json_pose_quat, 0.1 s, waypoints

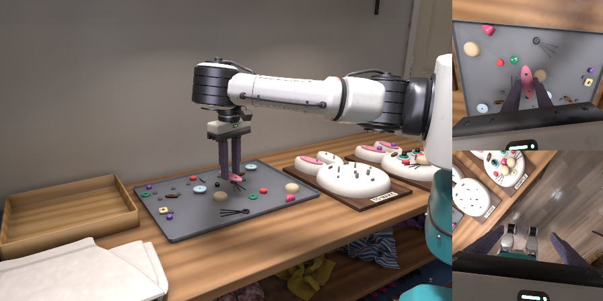R 371 -32 1091, 0 0 -100, 0 -100 0, 128. L 216 640 836, 0 0 -100, -93 37 0, 33. Base. Camera -638 216 1238, 84 43 -33, 45 -89 -3
{"right": {"position": [0.371, -0.032, 1.091], "rotation": [0.000, 1.000, 0.000, 0.000], "gripper": 0.128}, "left": {"position": [0.216, 0.640, 0.836], "rotation": [0.001, -0.559, 0.829, 0.002], "gripper": 0.033}, "base": [0.000, 0.000, 0.000]}

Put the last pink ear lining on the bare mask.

{"right": {"position": [0.370, -0.032, 1.091]}, "left": {"position": [0.245, 0.622, 0.833], "rotation": [0.000, -0.566, 0.824, -0.001], "gripper": 0.024}}
